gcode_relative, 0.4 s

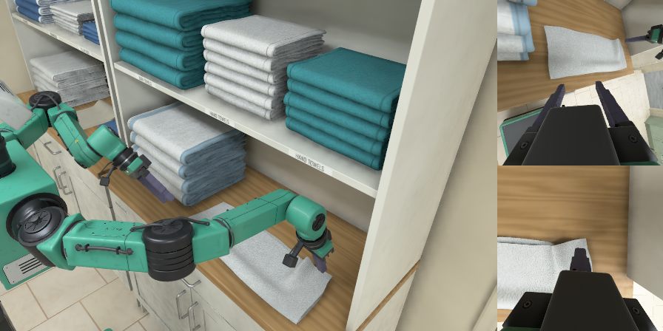R 569 -506 58, 35 -3 -94, -9 -100 0, 0. L 396 -83 135, 36 -59 -72, -13 -80 59, 61. Camera -37 -865 810, 58 60 -55, 72 -69 0

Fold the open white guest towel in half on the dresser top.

T1 G91 G1 X6.8 Y9.3 Z-24.6 A-0.4 B0.0 C0.1 S0.0
